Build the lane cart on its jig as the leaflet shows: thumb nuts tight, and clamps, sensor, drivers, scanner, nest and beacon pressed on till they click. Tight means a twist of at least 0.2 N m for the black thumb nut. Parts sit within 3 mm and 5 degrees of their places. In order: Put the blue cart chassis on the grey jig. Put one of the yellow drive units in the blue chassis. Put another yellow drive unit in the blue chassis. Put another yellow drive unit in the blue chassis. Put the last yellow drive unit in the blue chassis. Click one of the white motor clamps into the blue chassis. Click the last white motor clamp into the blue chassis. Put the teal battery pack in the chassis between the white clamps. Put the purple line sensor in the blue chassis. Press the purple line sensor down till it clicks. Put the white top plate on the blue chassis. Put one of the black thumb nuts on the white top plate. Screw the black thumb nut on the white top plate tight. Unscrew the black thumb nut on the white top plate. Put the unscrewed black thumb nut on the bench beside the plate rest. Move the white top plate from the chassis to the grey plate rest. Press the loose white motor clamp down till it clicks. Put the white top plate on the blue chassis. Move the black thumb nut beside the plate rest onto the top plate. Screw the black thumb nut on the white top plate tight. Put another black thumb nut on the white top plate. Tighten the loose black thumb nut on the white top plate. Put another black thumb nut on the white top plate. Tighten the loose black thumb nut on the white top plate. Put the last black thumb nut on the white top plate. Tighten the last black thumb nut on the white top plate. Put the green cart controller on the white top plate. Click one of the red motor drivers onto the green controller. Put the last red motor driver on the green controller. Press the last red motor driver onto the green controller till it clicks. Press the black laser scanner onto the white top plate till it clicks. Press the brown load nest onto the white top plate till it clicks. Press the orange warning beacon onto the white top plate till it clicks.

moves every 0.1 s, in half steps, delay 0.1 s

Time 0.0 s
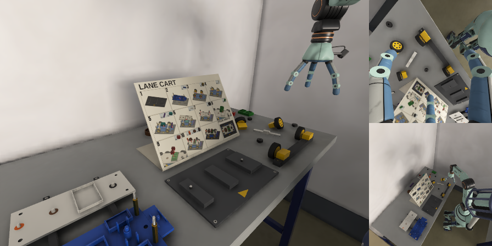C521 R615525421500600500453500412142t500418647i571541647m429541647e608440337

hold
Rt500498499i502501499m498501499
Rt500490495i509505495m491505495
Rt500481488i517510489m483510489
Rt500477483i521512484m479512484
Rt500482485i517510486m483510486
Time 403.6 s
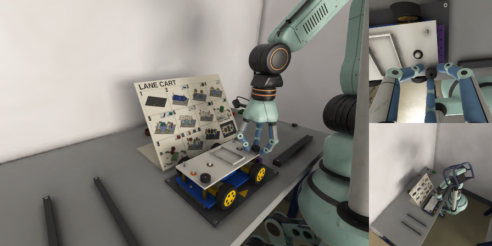C521 R554562376500600500600500507031t500476646i520512646m480512647e620444391

R500500500500500500500
hold
hold
R500500500500504500500t500505500i496498500m504497500
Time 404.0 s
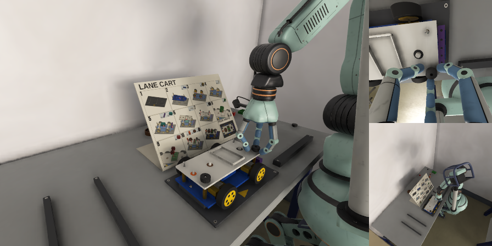C521 R554562376500600500600500507031t500476646i520512646m480512647e620444391

R500498500500508500500
R500498500500510500500t500505500i496498500m504497500
R500500500500510500500t500505500i500501500m505497500
R500500500500512500500t500505500i500501500m501500500
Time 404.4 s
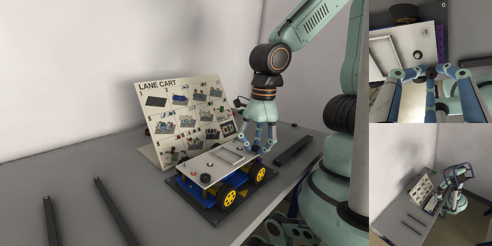C521 R554561376500600500600500502024t500481646i518510647m483510647e620444391

R500500500500522500500t500501500i498499499m502499499
R500500502500560500500t500504498i492495497m508495496
R502502502500598500500t500509495i486492493m514491492
R502500502500612500500
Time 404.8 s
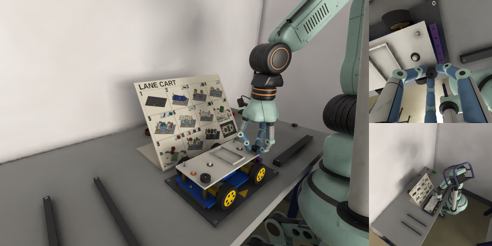C521 R554561376500600500597500477021t500483647i518510646m484510647e620444391

R502500502500616500500t500510495i486494494m514490492
R502500502500616500500t500511494i485493493m516489491
R502500500500616500500t500512494i484493492m516489490
R502500500500616498500
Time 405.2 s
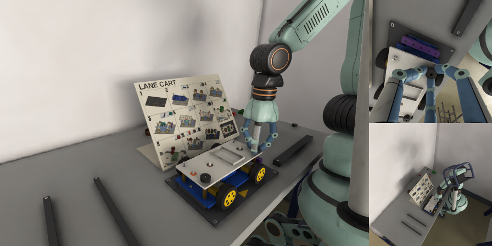C521 R554562376499600500545500411019t500484646i516509646m485509647e621444391

R502500500500616498500
R502500500500618500500
R502500500500616500500
R502500498500616500500
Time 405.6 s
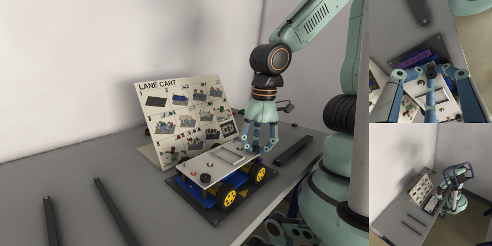C521 R555562376500600500459500409019t500484646i516509646m485509646e620444391

R502500498500618500500
R502500498500616500500
R500500498500618500500m515489491
R500500498500620500500
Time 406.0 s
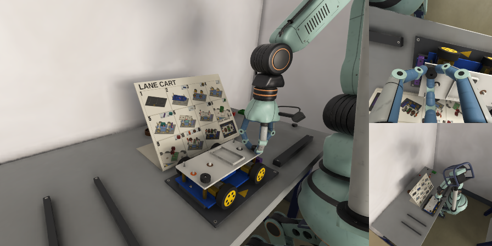C521 R555562376500600500404500473019t500484646i516509646m485509646e621444391

R500500498500616500500
R500500498500616500500
R500500498500618500500
R498500498500616500500
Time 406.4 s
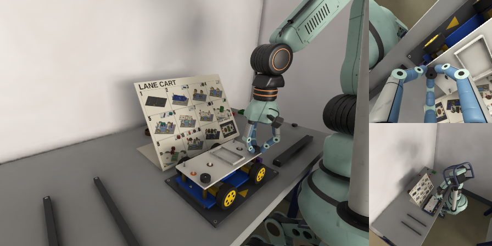C521 R555562376500600500419500558019t500484646i516509646m484509646e620444391

R498500498500616500500
R498500498500618500500
R498500500500618500500
R498500500500618500500
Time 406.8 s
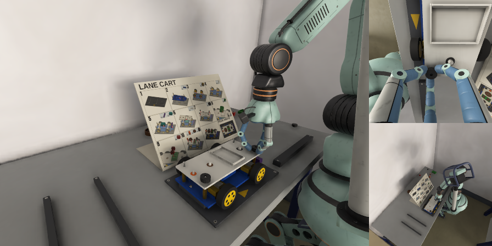C521 R555562375500600500493500600019t500484646i516510646m484509646e620444391

R498500500502616500500
R498500500502616500500
R498500500500610500500m516488490
R500500500500570502500
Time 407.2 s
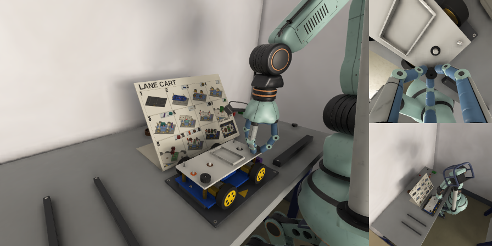C521 R554562375500600500573500568019t500484646i516510646m484509646e619444391

R500500500500524502500
R500500500500504500500t499510495i487494494m513490492
Rt499508496i489495495m512491493
Rt500506497i492497497m509493496
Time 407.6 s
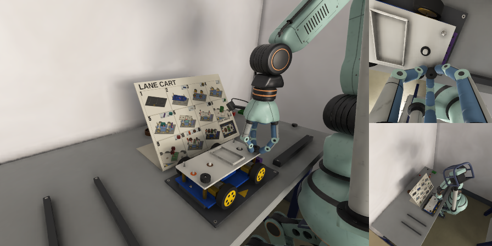C521 R554562375500600500591500542019t500484646i516510646m484508646e620444391

R498500500500496500500t500502499i497499499m503498499
R498500500500492500500t500499500i501500500m499500500
R500500498500486500500t500497500i503501500m498501500
R500500498500476500500t500495500i504502500m496502500
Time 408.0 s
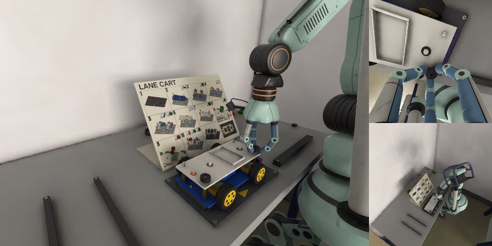C521 R554562375500600500589500545021t500483646i517511646m483509647e620444391

R500500500500440500500
R500500500500402500500m498501500
R502500498500388500500t500498500m499501499
R502500498500384500500
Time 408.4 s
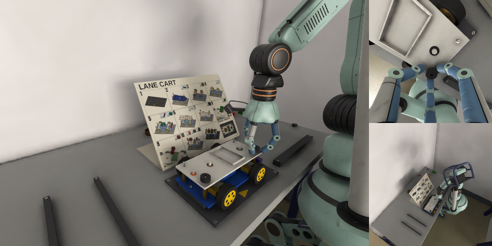C521 R554562375500600500552500585030t500478646i520512646m480511647e620444391

R502500500500384500500t500498500m500501500
R502500500500382500500
R502500500500382500500
R502500502500380500500
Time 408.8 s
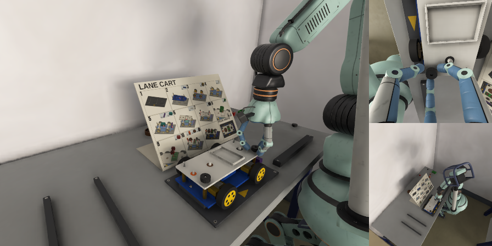C521 R555562375500600500478500598031t500476646i520513647m479512647e620444391

R502500502500382500500
R502500502500384498500
R502500502500384498500
R500500502500384500500
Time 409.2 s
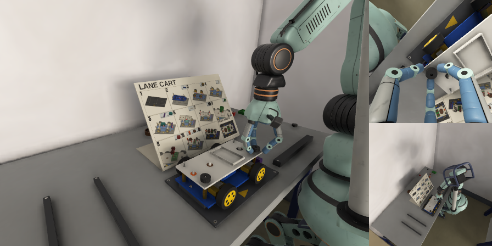C521 R555562376500600500410500543032t500476646i520513647m480512647e621444391

R500500502500382500500
R500500502500382500500
R498500502500382500500
R498500500500384500500
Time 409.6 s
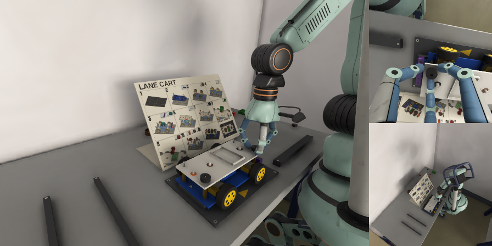C521 R555562376500600500410500456032t500476646i520513647m480512647e621444391

R498500500500384498500
R498500500500384500500
R498500500500384500500
R500500500500382500500
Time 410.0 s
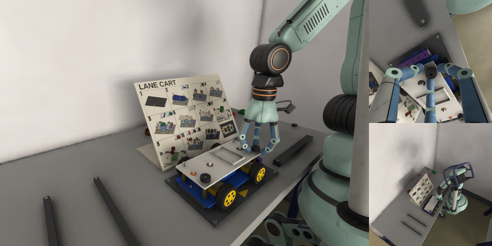C521 R554562376500600500476500403032t500476646i520513647m480512647e620444391

R498500500500382500500
R498500500500382500500
R498500498500384500500
R500500498500382500500
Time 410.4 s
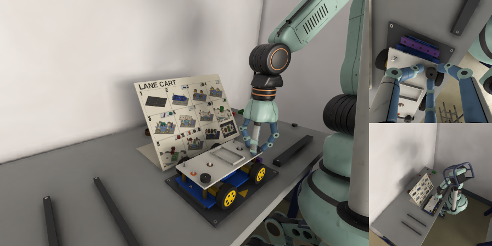C521 R554562376500600500561500421032t500476646i520513647m480512647e620444391

R500500498500380500500
R500500498500390502500
R500500500500434502500
R500500500500476500500
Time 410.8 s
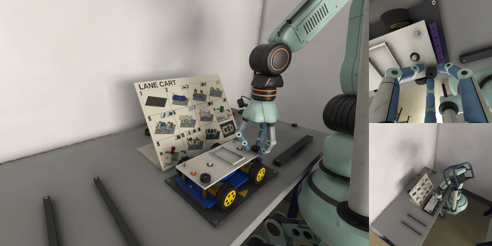C521 R554562375500600500600500496032t500476646i520513647m480512647e620444391

hold
hold
R500500502500504500500t500504501i496497500m505497500
R500500502500508500500
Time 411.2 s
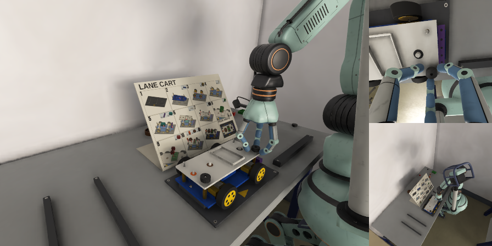C521 R554562375500600500600500507032t500476646i520513647m480512647e620444391

R500500500500510500500t500504500i496497500m505497500
R500500500500510500500t500506500i496497500
R500500500500514500500t500506500i500500499m500500499
R500500500500524500500t500505500i500500499m500500499
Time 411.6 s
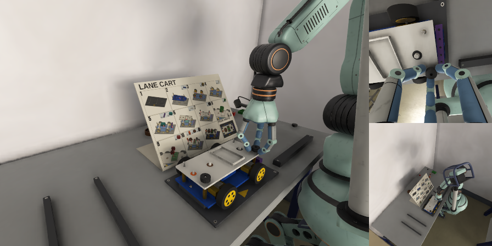C521 R554562376500600500600500500023t500481647i518510647m483510647e620444391

R500500500500560500500t500503498i494497497m506496497
R502500502500596500500t500507495i487493494m513492494
R502500502500612500500t500512493i481490491m518489491
R502500502500616500500m518490491
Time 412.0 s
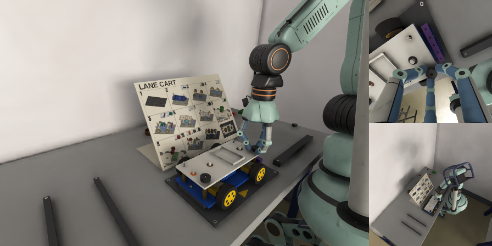C521 R554562376500600500590500457020t500484647i517509646m484509646e620444391

R502500502500616500500i482492491
R502500500500614500500
R502500500500618500500
R502500500500618500500
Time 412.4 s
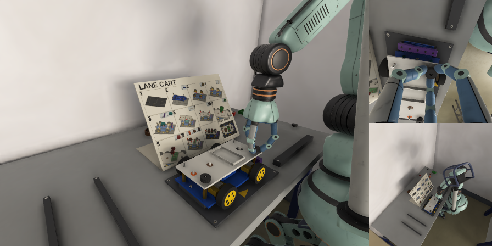C521 R554562376499600500514500401019t500484646i516509646m485508646e620444391

R504500501500618500500
R504500501500614498500
R502500498500616498500
R502500498500618500500
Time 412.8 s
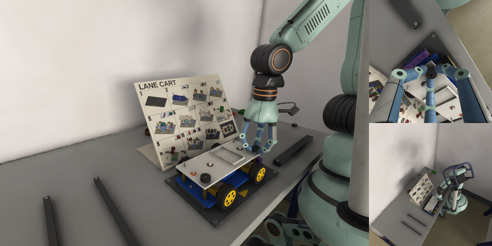C521 R555562376500600500440500420019t500484646i516509646m484509647e621444391

R502500498500620500500
R503500496500616500500
R501500496500616500500
R500500498500618500500
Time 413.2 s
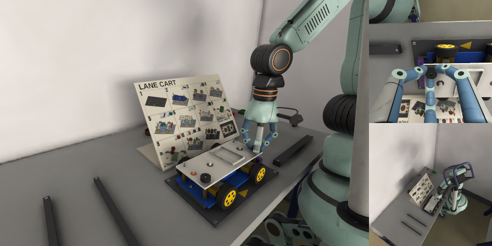C521 R555562376500600500400500496019t500484646i516509646m484509647e621444391

R500500498500616500500
R501500496500616500500
R498500498500616502500
R498500498500620502500
